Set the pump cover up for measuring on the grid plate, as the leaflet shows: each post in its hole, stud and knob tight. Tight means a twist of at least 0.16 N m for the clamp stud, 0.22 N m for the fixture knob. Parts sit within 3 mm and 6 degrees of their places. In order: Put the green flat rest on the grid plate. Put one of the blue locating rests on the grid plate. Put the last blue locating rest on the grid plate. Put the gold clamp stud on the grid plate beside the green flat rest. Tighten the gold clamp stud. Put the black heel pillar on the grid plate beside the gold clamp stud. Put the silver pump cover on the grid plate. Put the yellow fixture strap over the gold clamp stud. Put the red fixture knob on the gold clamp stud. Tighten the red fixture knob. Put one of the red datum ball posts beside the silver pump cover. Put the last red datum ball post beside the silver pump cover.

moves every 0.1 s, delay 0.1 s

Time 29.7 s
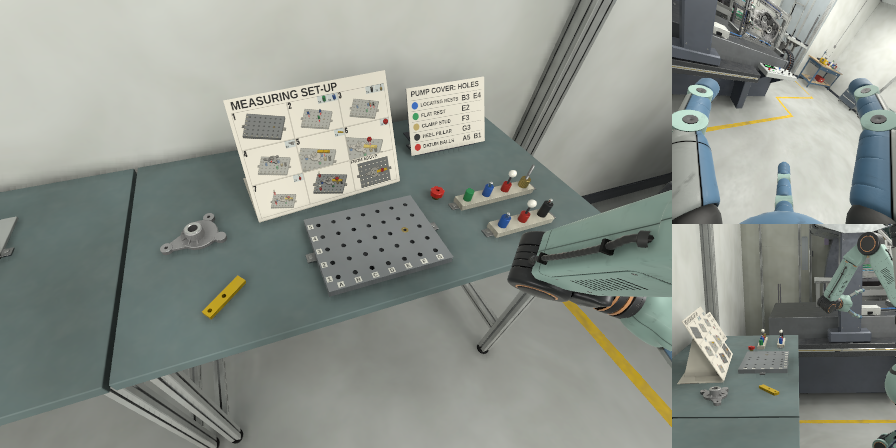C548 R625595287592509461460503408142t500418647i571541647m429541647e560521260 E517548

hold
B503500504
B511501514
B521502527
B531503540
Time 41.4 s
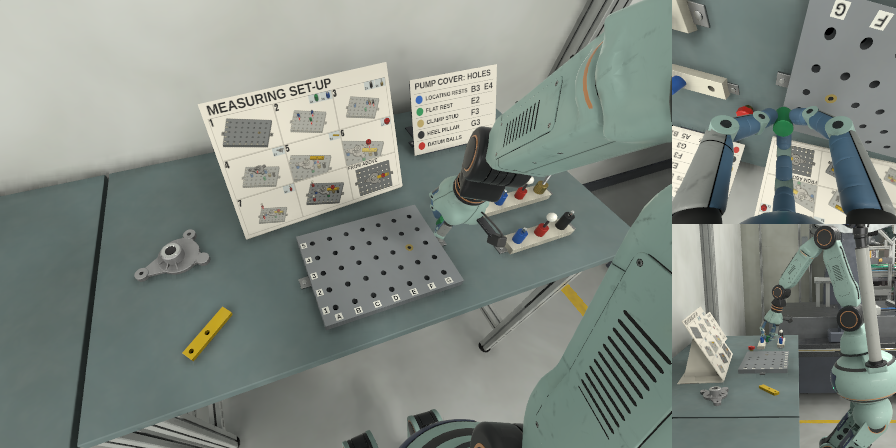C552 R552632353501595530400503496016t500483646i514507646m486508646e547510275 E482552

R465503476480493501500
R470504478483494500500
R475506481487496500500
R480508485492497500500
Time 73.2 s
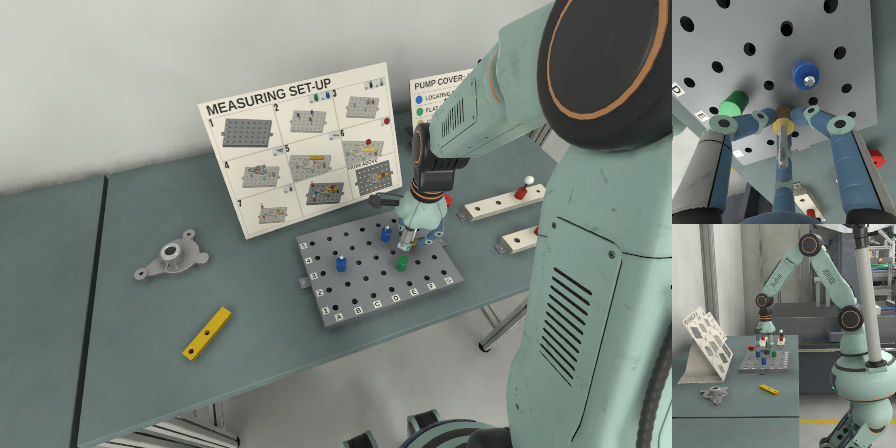C552 R539645350500600499573500568018t500482646i515508645m485509646e543518292 E482552

R500500499500555500500
R500500499500555500500t500522488i474486482m525481482
R500500499500556500500
R500500499500556500500
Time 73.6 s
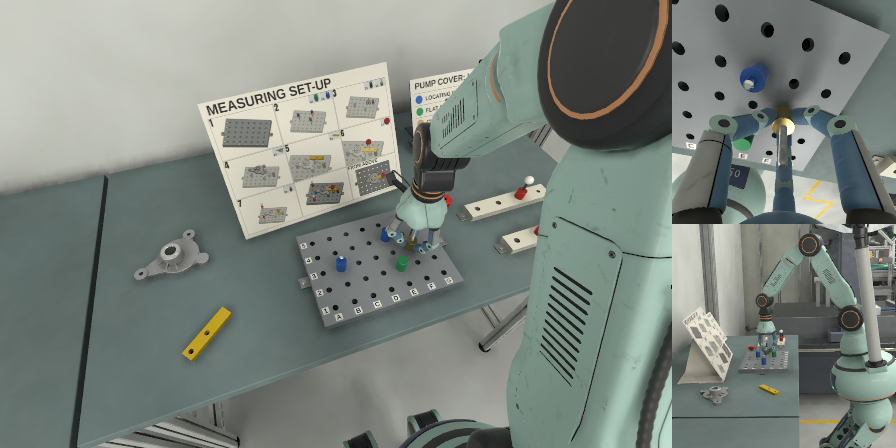C552 R540645350500600499600500501018t500482646i515508645m485509646e543518292 E482552

R500500499500556500500
R499500500500556500500
R499500500500556499500
R499500500500552499500
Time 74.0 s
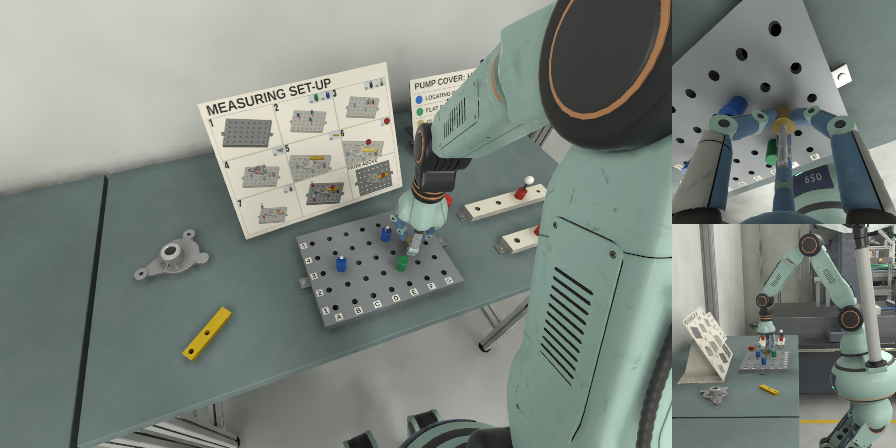C552 R540645350499600499567500426018t500482646i515508645m485508646e543518292 E482552

R499500500500533500500
hold
hold
hold
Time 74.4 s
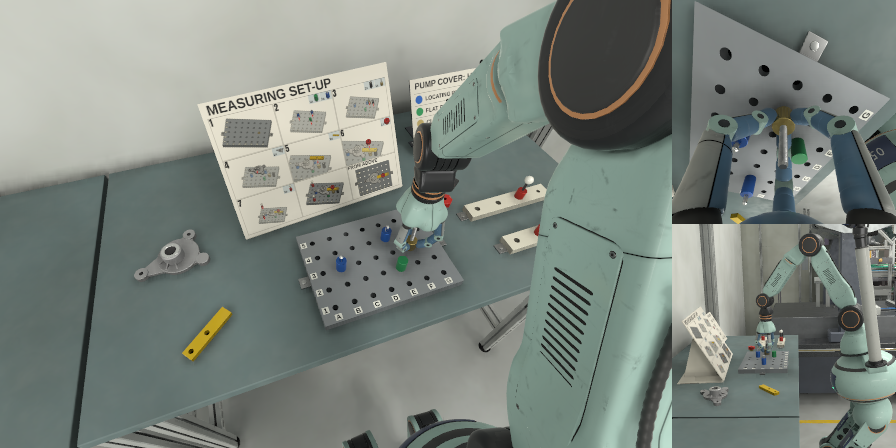C552 R539645350500600499523499403018t500482646i514508645m485508646e543518292 E482552

Rt500512494i486492492m513490492
Rt500499500i499500500m501500500
R500500500500498500500t500498500i502501500m498501500
R500500500500492500500t500496500i503502500m497502500
R500500500500474500500m497501500
R500500500500455500500m498501500
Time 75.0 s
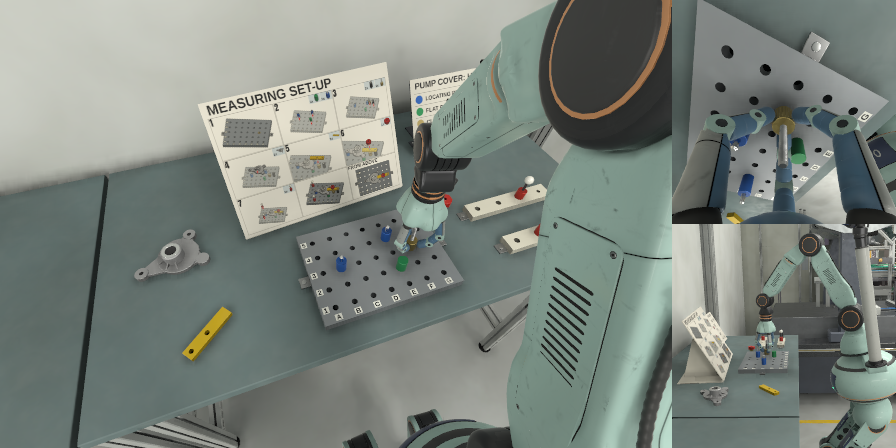C552 R540645350500600499528499404024t500479646i517510646m483510646e543518292 E482552

R500499500500447500500i501501500m498501500
R500499500500445500500t500499500i502501500m498501500
R500499500501445500500m498501500
R500499500500445500500
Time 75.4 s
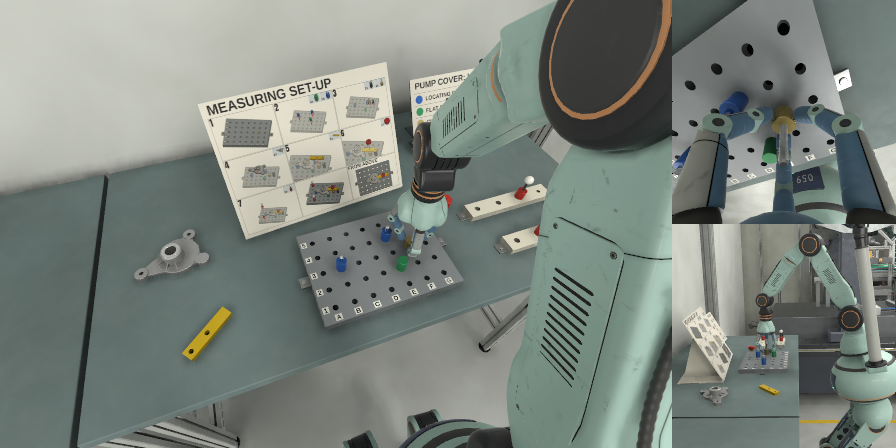C552 R540644350500600499586499449028t500477646i519511646m481511646e543518292 E482552

R500499500500446500500
R500499501500445500500i501501500
R500500500500445500500i501501501
R500500500500445501500
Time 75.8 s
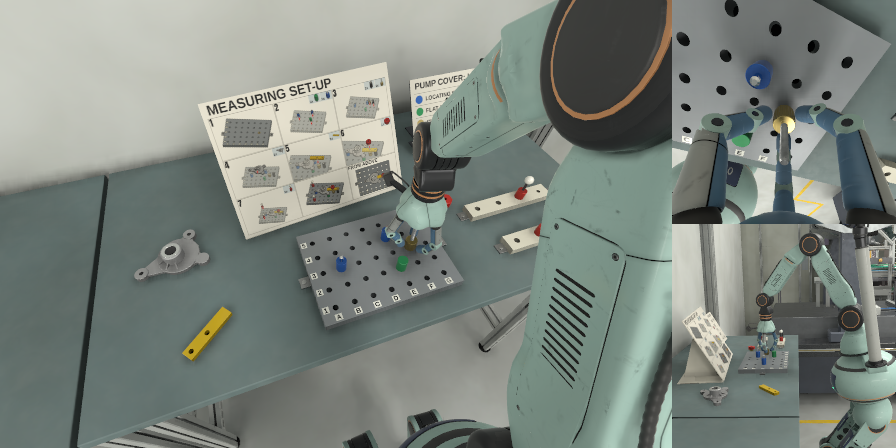C552 R540644350500600499596500529031t500477646i520511646m479511646e543518291 E482552

R500500500500446501500
R500500500500446500500
R500500500500445500500
R500500500500444500500
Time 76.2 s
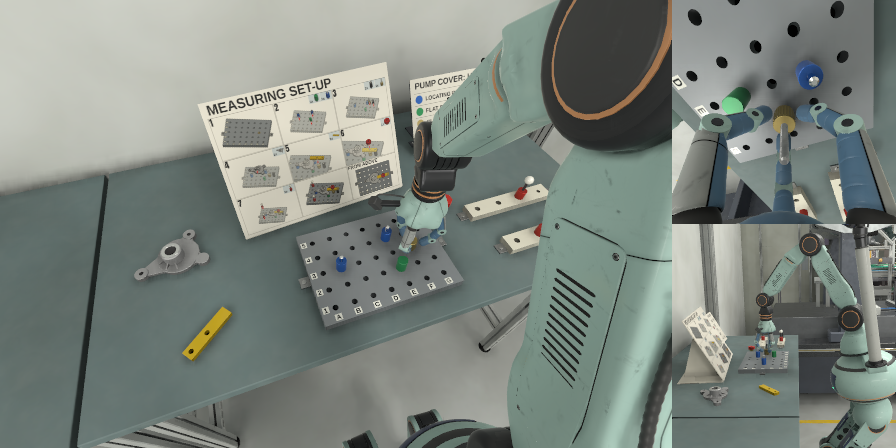C552 R540644350500600499543501590031t500477646i521512647m479512646e543518291 E482552

R500500500500445500500
R500500500500445500500
R500500500500445500500
R500500500500445500500
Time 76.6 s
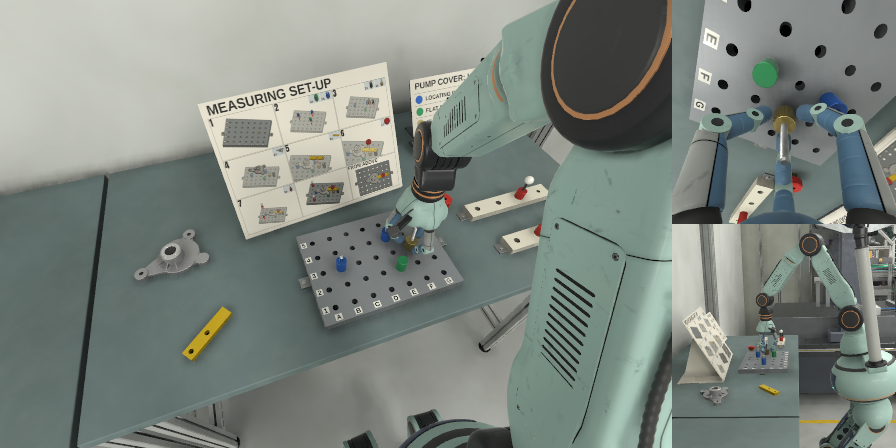C552 R540644350500600499451501587031t500477646i521512647m479512646e543518291 E482552

R500500500500446500500
R500500500500445500500
R500500500500445500500
R500500500500445500500
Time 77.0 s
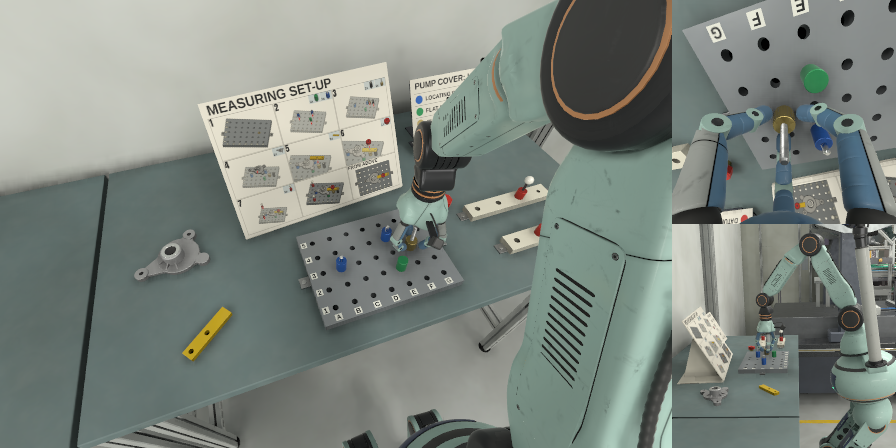C552 R540644350500600499405500532031t500477646i521512647m479512646e543518291 E482552

R500500500500445500500
R500500500500445500500
R500500500501445500500
R500500500501446500500
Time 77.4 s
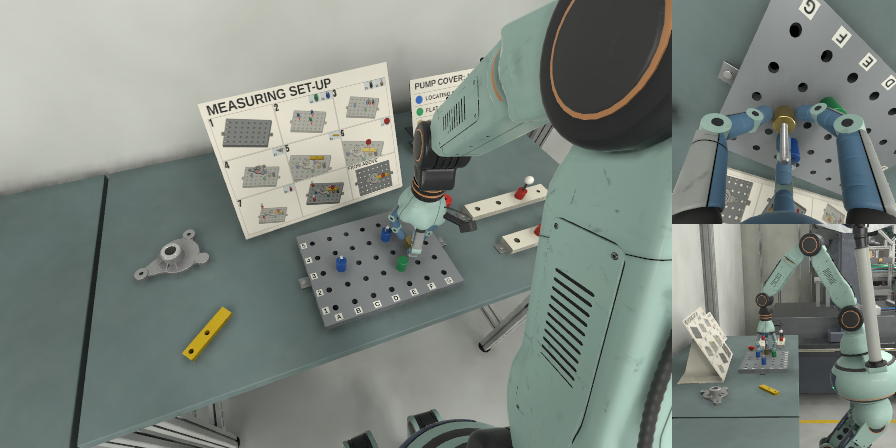C552 R540644350500600499413500451031t500477646i521512647m479512646e543518291 E482552

R500500500500445500500
R500500500500449500500
R500500500500469500500
R500500500500489500500
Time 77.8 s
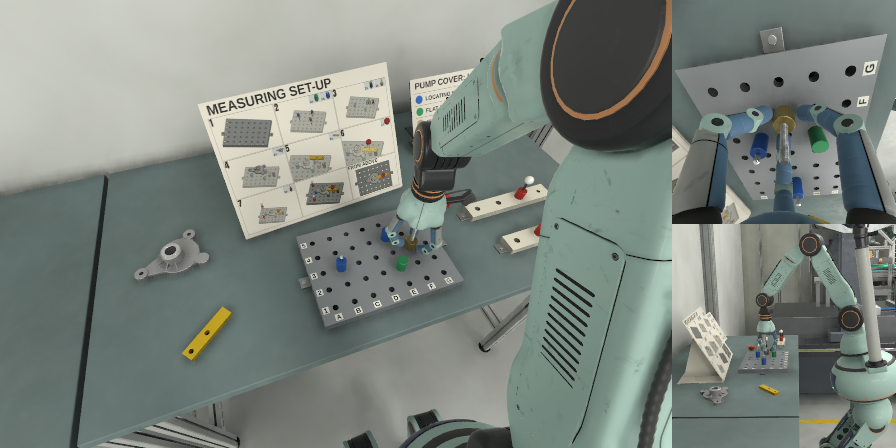C552 R540644350500600499476499403031t500477646i521512647m479512646e543518291 E482552

hold
hold
R500500500500501500500t500504501i495497500m504498500
hold
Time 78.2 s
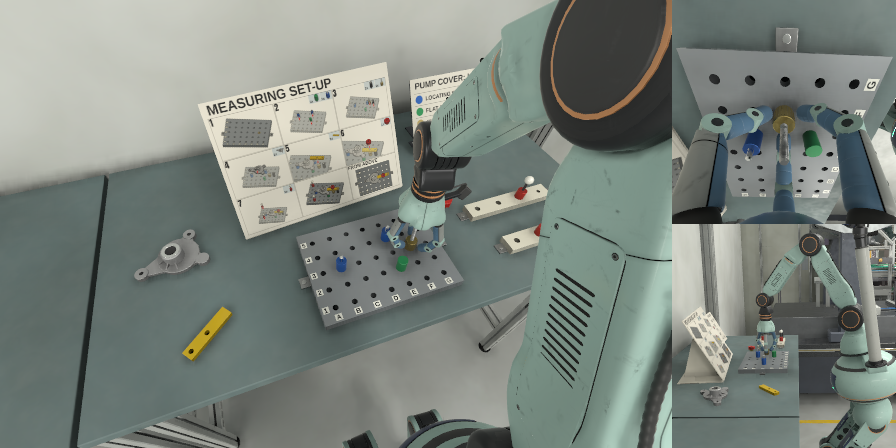C552 R540644350500600499486499401031t500477646i521512647m479512646e543518291 E482552

R500500500500502500500t500504500i495497500m504498500
R500500500500507500500t500506500i495497500m504498500
R500500500500526500500t500501500i499499500m504498500
R500500500500545500500t500504498i494497497m505497498
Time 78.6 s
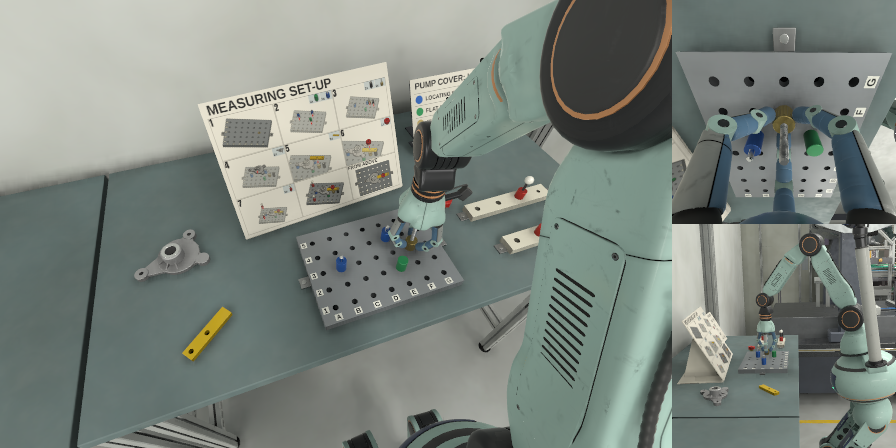C552 R540644350500600499480499402023t500481647i517510647m483510647e543518291 E482552

R500501500500553500500t500513493i482491490m515490491
R500500500500555500500t500521488i473486482m525484482
R500500500500555500500t500523487i471485479m527483480
R500500500500555500500
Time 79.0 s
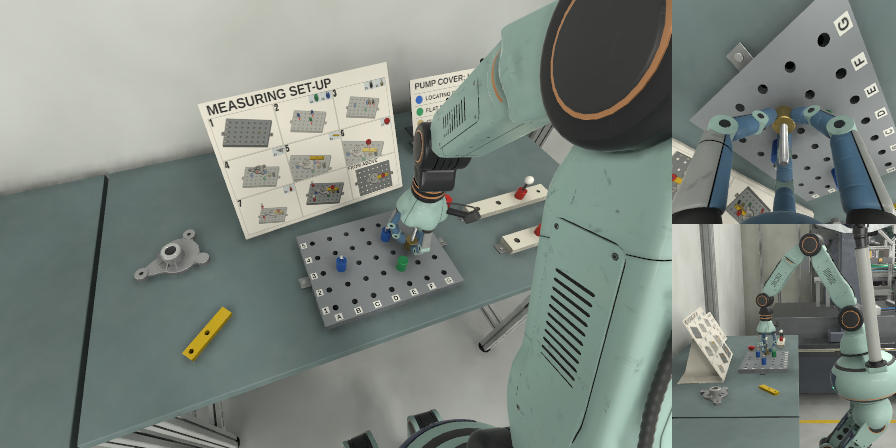C552 R540644350500600499419500442019t500482646i515508646m485510646e543518291 E482552

R500499500500555500500i472486480m526483481
R500499500500554500500
R500499500500554500500m526482481
R500499500500555500500
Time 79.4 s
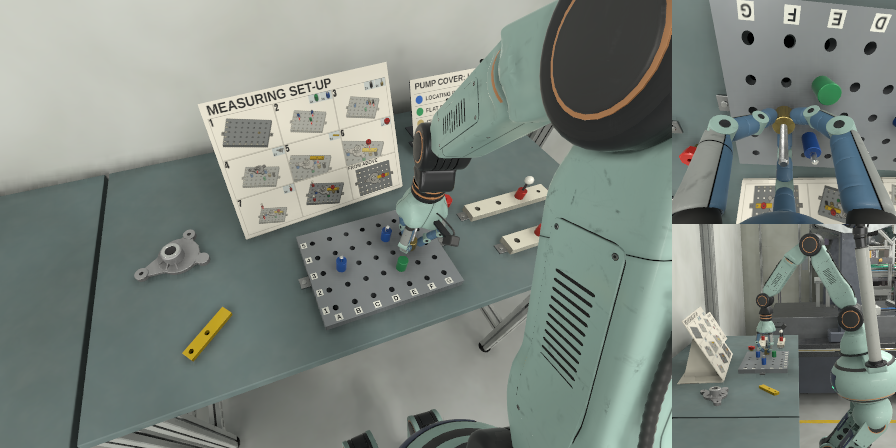C552 R540644350500600500402500521018t500483646i515508646m485510646e543518291 E482552

R500499500500555500500
R500499500500556500500
R500499500500556500500
R500499500500555501500
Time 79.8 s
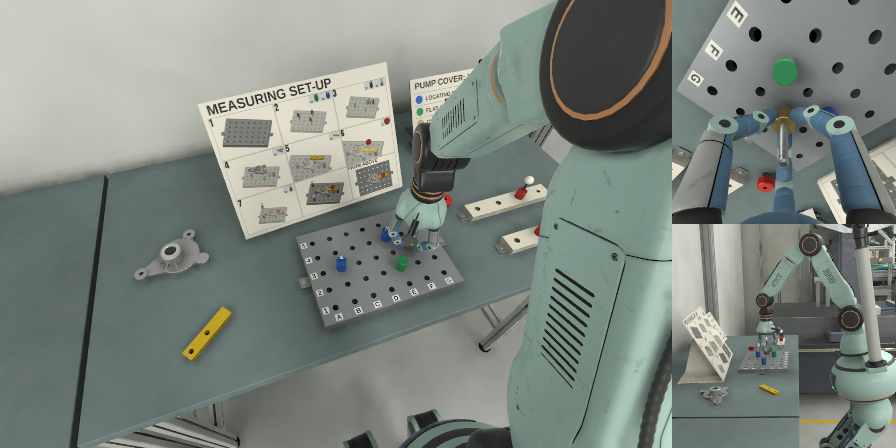C552 R539644350500600500451500587018t500483646i515508646m485509646e543518291 E482552

R500499500500555501500
R500499500500554500500
R500499500500555500500
R500499500500555500500
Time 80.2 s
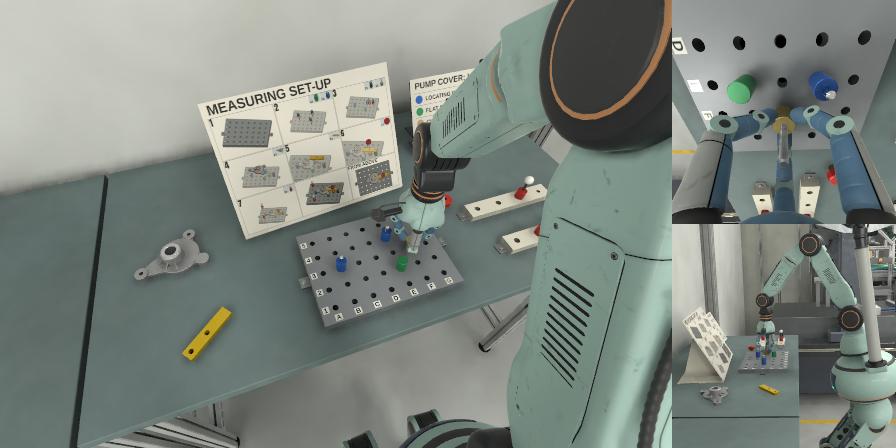C552 R539644350500600500532500595018t500483646i515508646m485509646e543518291 E482552

R500499500500555500500i472487481m526481480
R500499500500555500500
R500499499500555500500
R500499499500554500500
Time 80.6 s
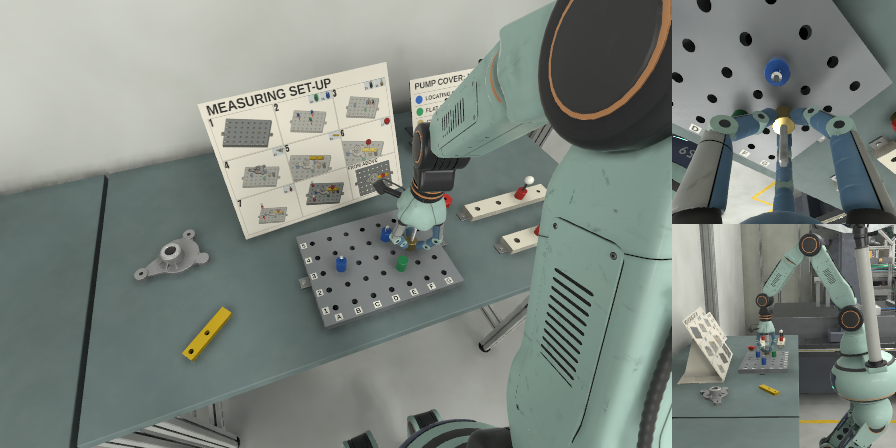C552 R539644350500600499592500539018t500483646i514508646m485509646e543518292 E482552

R500499499500555500500
R500499499500554500500
R500499499500554500500
R500499499500555500500
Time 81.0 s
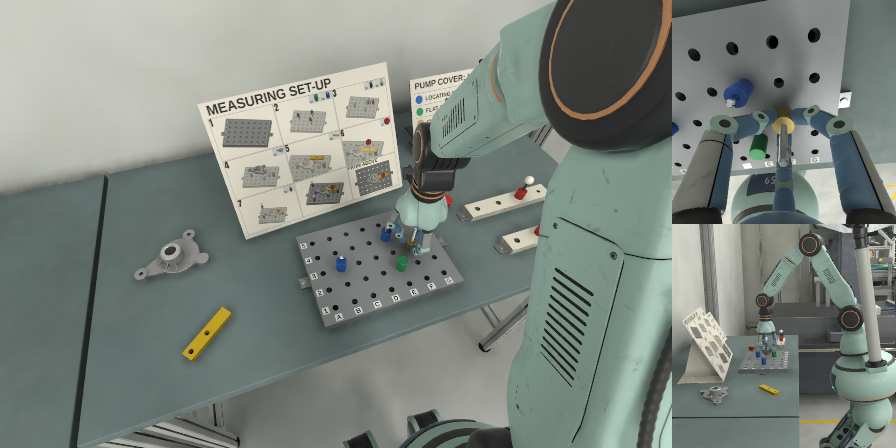C552 R540644350500600499591500459018t500483646i514508646m485509646e543518291 E482552

R499499500500555500500
R499499500500552500500
R499499500500532500500
R499499500500511500500
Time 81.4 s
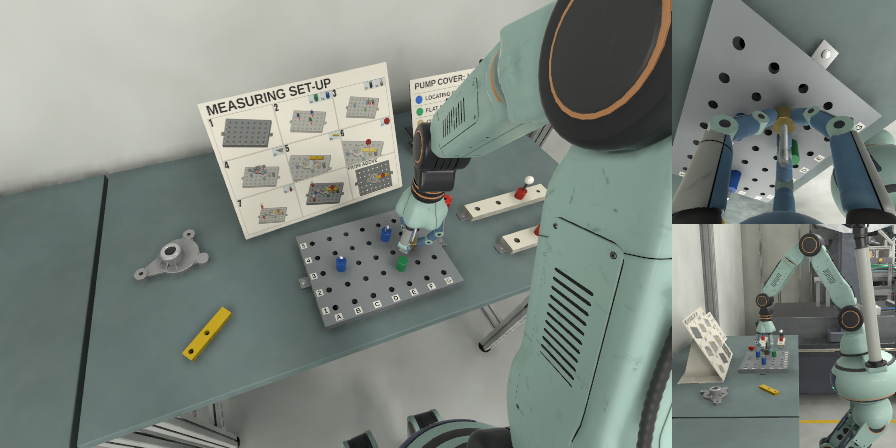C552 R540644350500600499533499405018t500483646i514508646m485509646e543518292 E482552

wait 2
Rt500511495i485493492m514489492
R499499500500499500500t500501500i499500500m501500500
R499499500500497500500t500498500i502501500m498501500
R499500500500492500500t500496500i503502500m497502500
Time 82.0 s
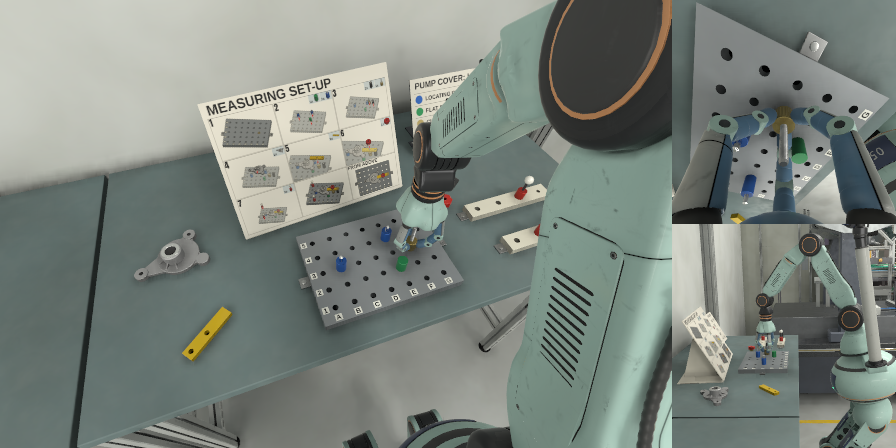C552 R540644350500600499523499403020t500482646i515509646m484510646e543518292 E482552

R500500500500474500500t500496499i503502499m497501499
R500500500500455500500
R500500500500447500500t500499500i502501500m498501500
R500500500500445500500t500499500
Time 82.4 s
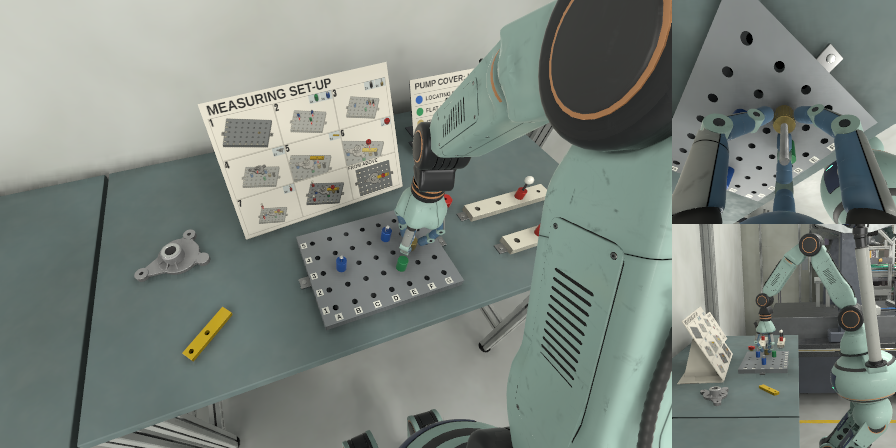C552 R539644350500600499558499418027t500478646i519511646m481511646e543518292 E482552

R500500500500445500500t500499501m499501501
R500500500500445500500i501501500
R500500500500446501500m499500500
R500500500500445501500
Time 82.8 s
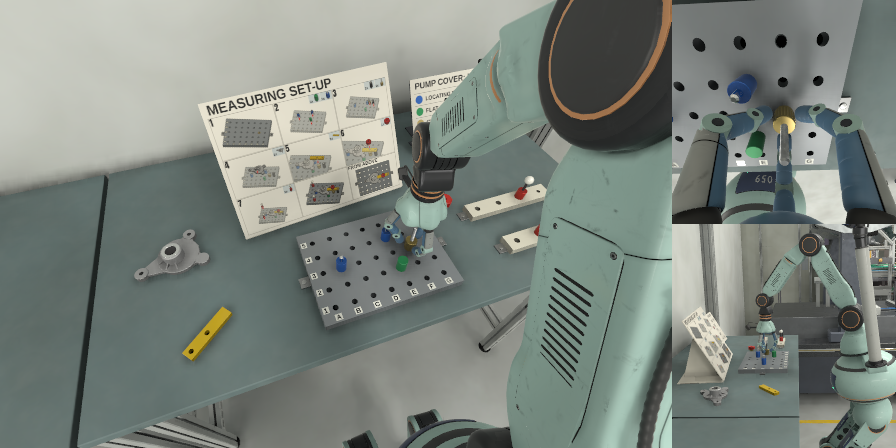C552 R539644350500600499599499488030t500477647i520511646m480512647e543518292 E482552

R500500500500445500500
R500500500500445500500
R500500500500445500500
R500500500500445500500
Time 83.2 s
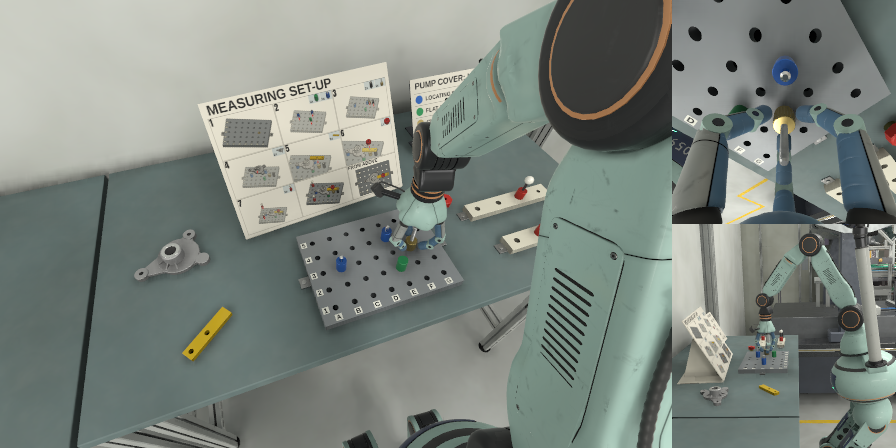C552 R539644350500600499575500566031t500476647i520512646m480512646e543518292 E482552

R500500500500445500500
R500500500500445500500
R500500500500445500500
R500500500500445500500
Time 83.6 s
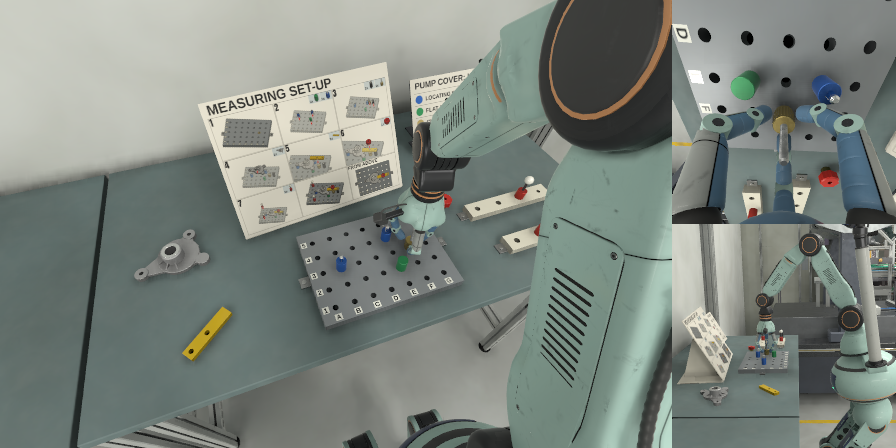C552 R539644350500600499501501600031t500476647i520512646m480512646e543518292 E482552

R500500500500445500500
R500500500500445500500
R500500500500445500500
R500500500500445500500
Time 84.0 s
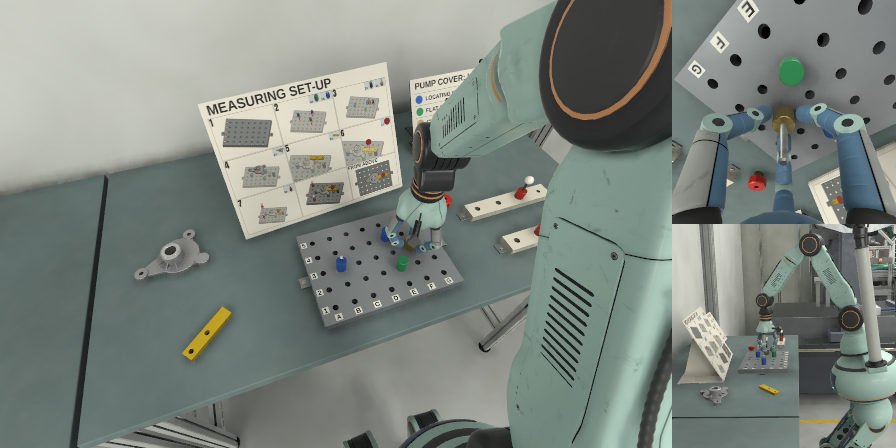C552 R539644350500600499426500568031t500476647i520512646m480512646e543518291 E482552

R500500500500446500500
R500500500500445500500
R500500500500445500500
R500500500500445500500
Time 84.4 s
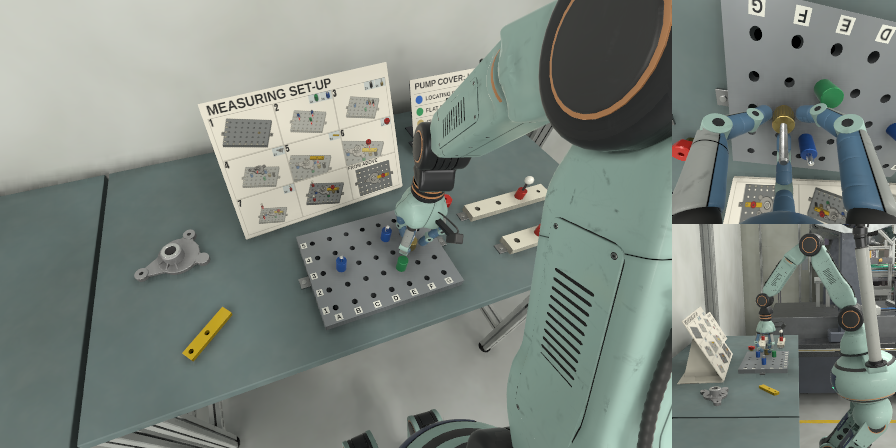C552 R539644350500600499400500491031t500476647i520512646m480512646e543518292 E482552

R500500500500445500500
R500500500500445500500
R500500500500445500500
R500500500500449500500
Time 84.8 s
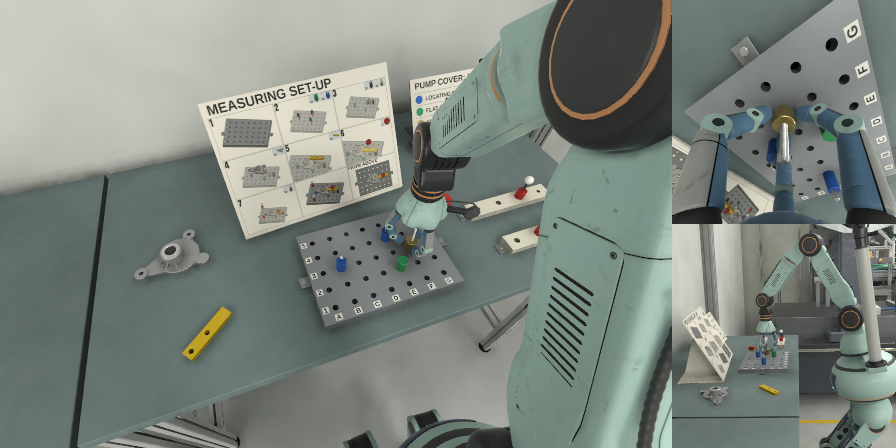C552 R539644350500600499449499414031t500476647i520512646m480512646e543518292 E482552

R500500500500468500500
R500500500500489500500
hold
hold
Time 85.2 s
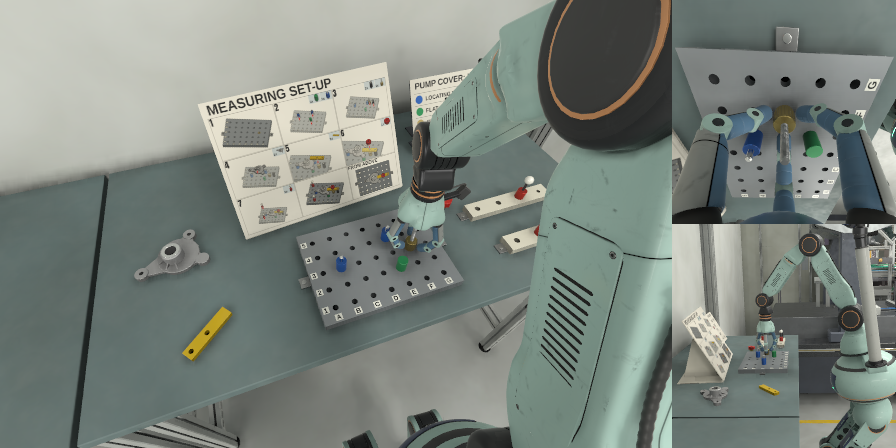C552 R539644350500600499486499401031t500476647i520512646m480512646e543518292 E482552

Rt500505500i497498500m504498500
R500500500500501500500
R500500500500503500500t500505500i497498500
R500500500500507500500t500505500i496498500m504498500
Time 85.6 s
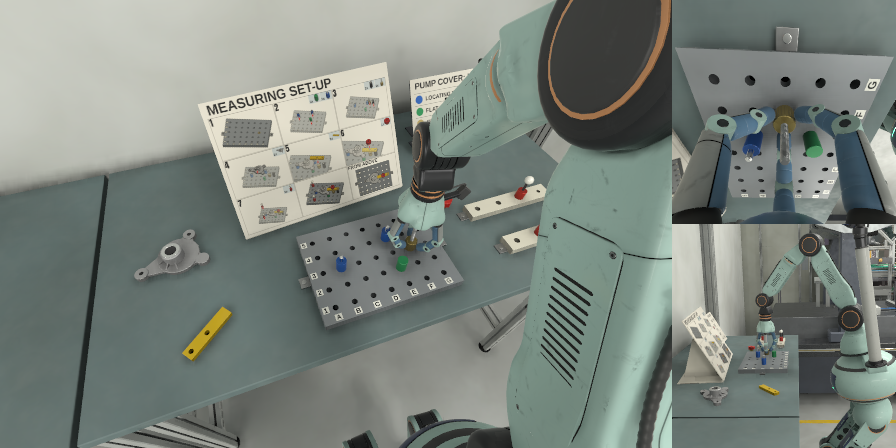C552 R539644350500600499485499401025t500480647i518511646m482510646e543518292 E482552

R500500499500525500500t500500499i496498500m504498500
R500500499500545500500t500502499i500499500m500499500
R500500500500554500500t500510495i489494494m510493494
R500500500500555500500t500520490i480489487m520487487
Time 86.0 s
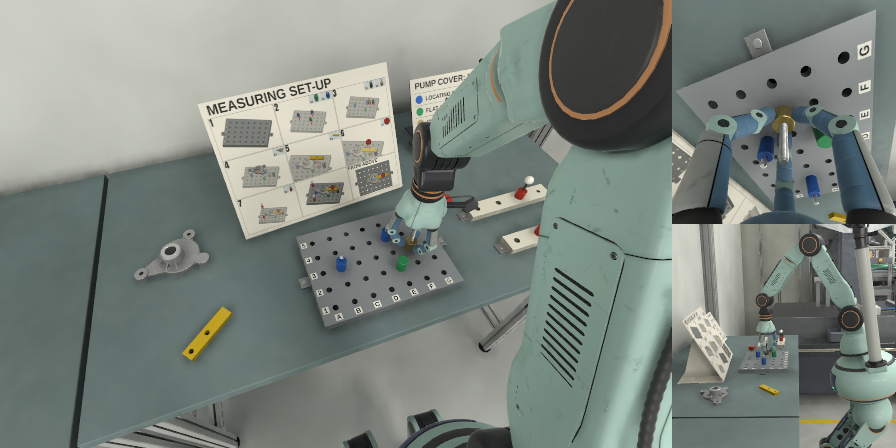C552 R539644350500600499433499426021t500481647i517509646m484510647e543518292 E482552

R500500500500554500500t500525486i472485481m527483480
R500499500500555500500i474486482
R500499500500556500500m525483481
R500499500500555500500t500523487
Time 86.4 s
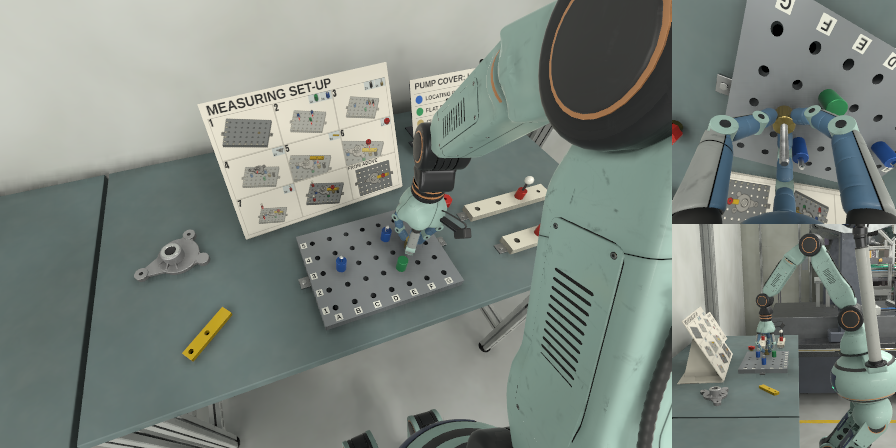C552 R540644350500600499401500490018t500483646i515508645m486510646e543518292 E482552

R500499500500554500500
R500499500500555500500
R500499500500555500500
R500499500500555500500
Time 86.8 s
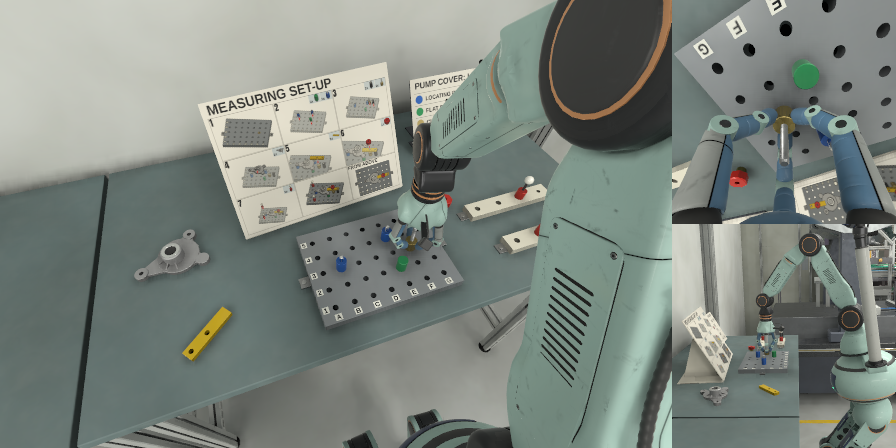C552 R540644350500600500425500566018t500483646i515508645m486510646e543518292 E482552

R500499500500555500500
R500499500500554500500
R500499500500555500500m524482481
R500499500500555500500
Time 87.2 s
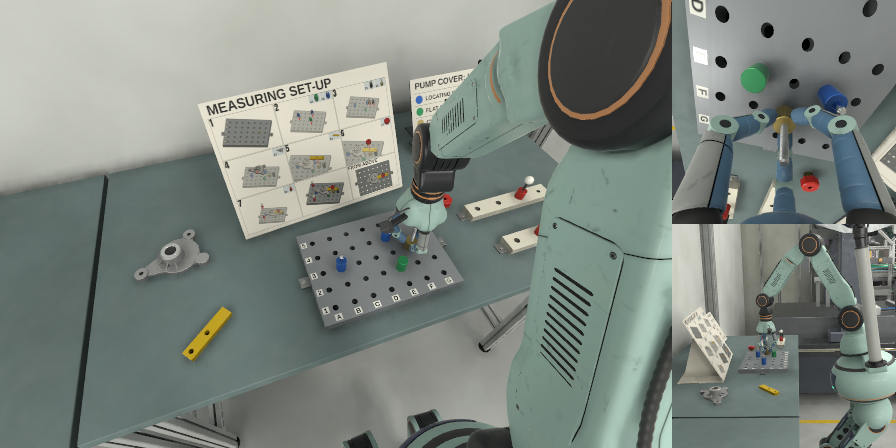C552 R540645350500600499500501600018t500483646i515508645m486510646e543518292 E482552

R500499500500555500500
R500499500500555500500
R500499500500555500500
R500499500500555500500
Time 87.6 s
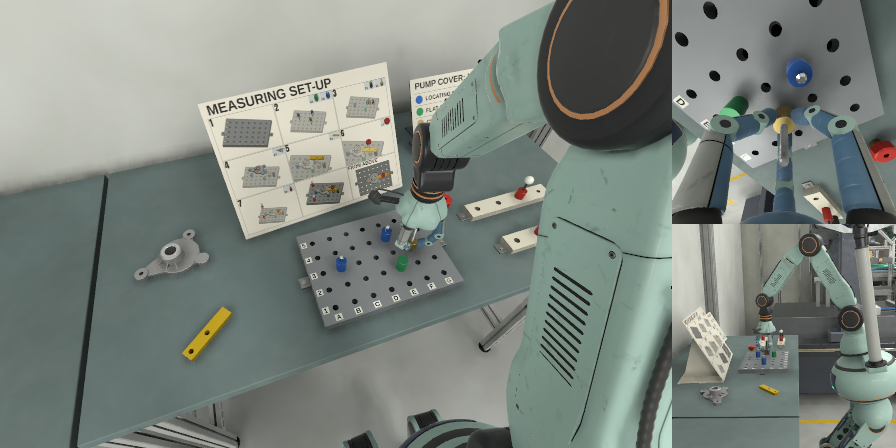C552 R540645350500600499574500567018t500483646i515508645m486509646e543518292 E482552

R500499500500555500500
R500499500500555500500m524481481
R500499500500554500500
R500499500500555500500
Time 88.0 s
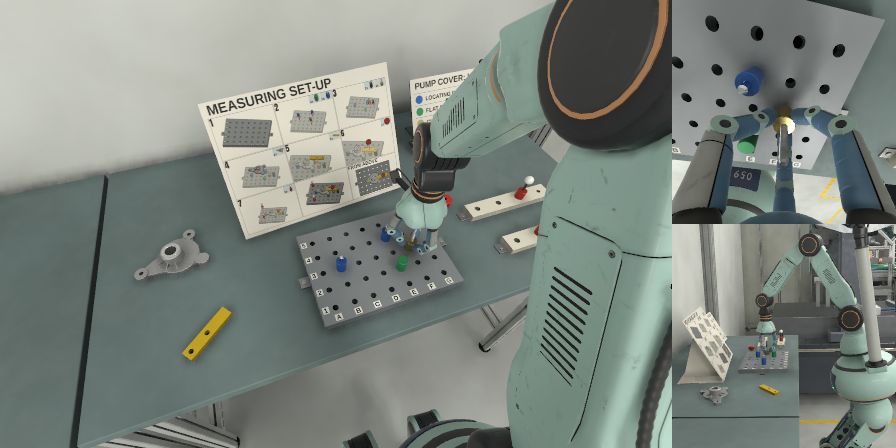C552 R539645350500600499599500490018t500483646i515509645m485509646e543518292 E482552

R500499500500555499500
R500499500500555499500
R500499500500555500500
R500499500500552500500
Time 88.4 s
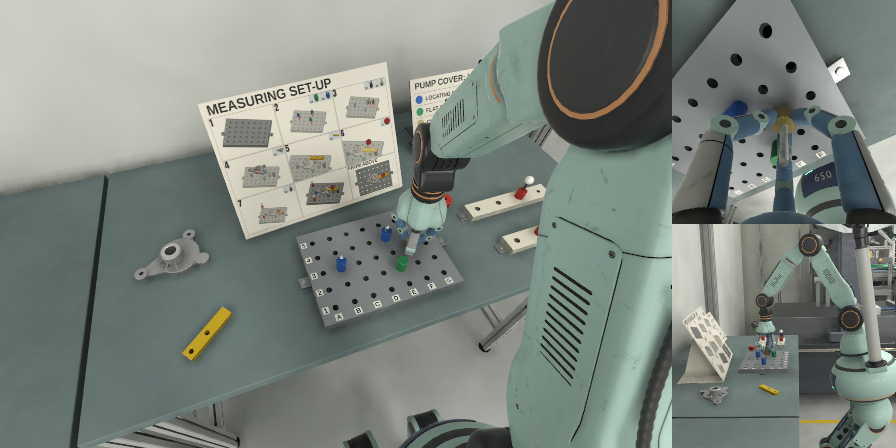C552 R540645350500600499559499419018t500483646i515509645m485509646e543518292 E482552

R500499500500531500500
R500499500500511500500
hold
hold
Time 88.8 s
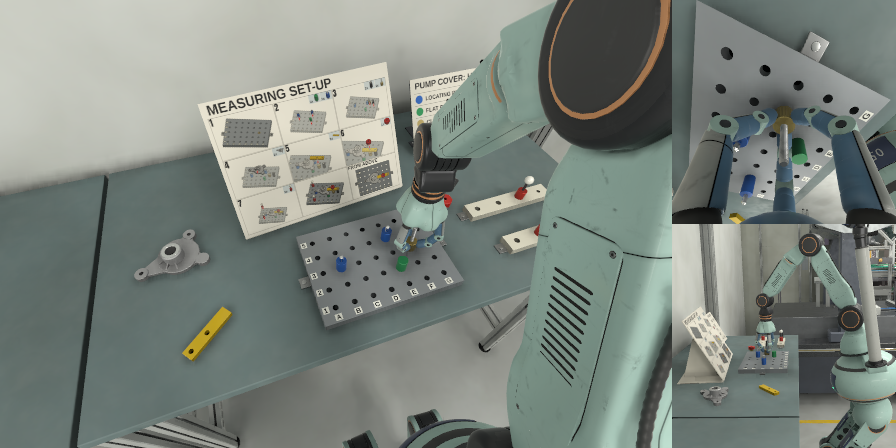C552 R540645350500600499524499403018t500483646i515509645m485509646e543518292 E482552

hold
Rm524480481
R500498500
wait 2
Rt500512495i486493493m513489492
R500498499500499500500t500499500i499500500m501500500
R500498499500498500500t500498500i502501500m498501500
R500499500500493500500t500496500i503502500m497502500
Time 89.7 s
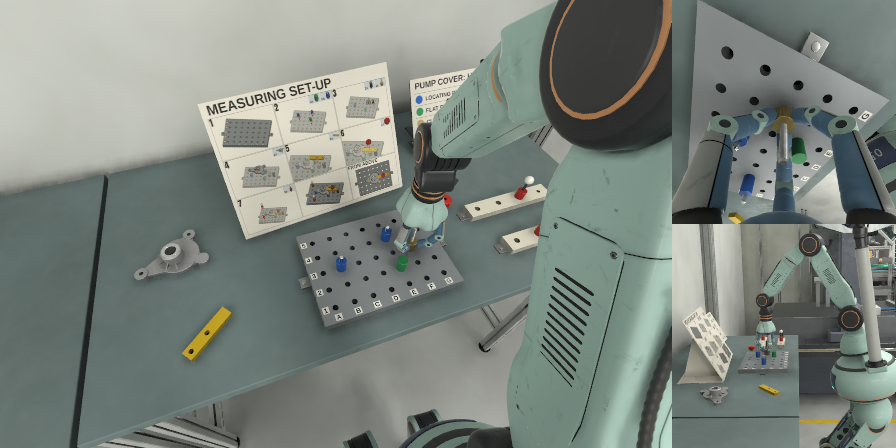C552 R540644350500600499525499403021t500481647i516509646m484510646e543518292 E482552

R500499500500475500500i503502499m497502499
R500500500500456500500
R500500500500447500500t500498500i502501500m498501500
R500500500500445500500
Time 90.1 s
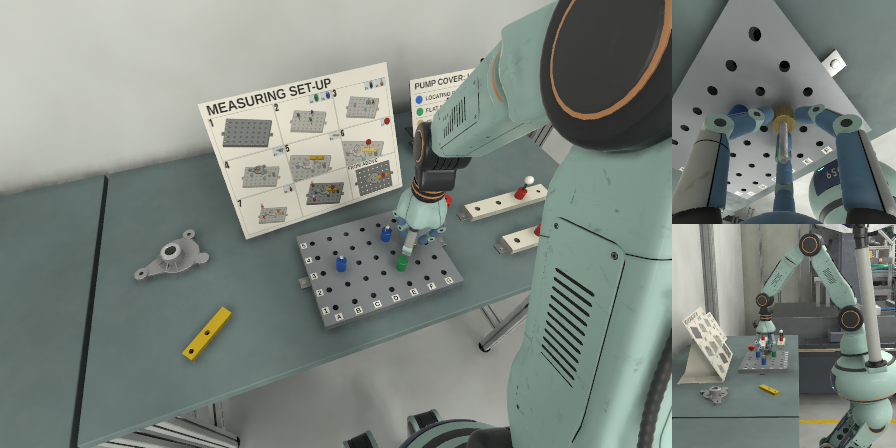C552 R540644350500600499566500425028t500478647i519511645m481511646e543518291 E482552

R500500500500444500500i501501501m499500501
R500500500500445500500t500499500i501501501m499500501
R500500500500446500500
R500500500500446500500
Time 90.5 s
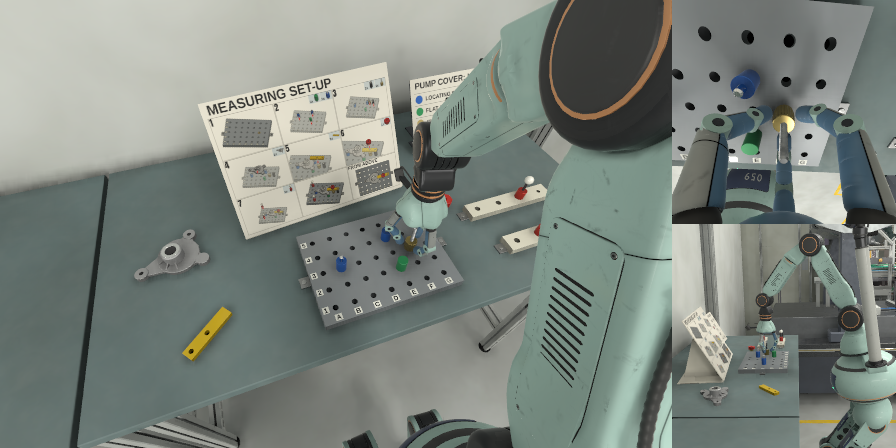C552 R540644350500600499600500499031t500476647i520512646m480512647e543518292 E482552

R500500499500445500500i501500500
R500500500500444501500
R500500500500445501500
R500500500500446500500
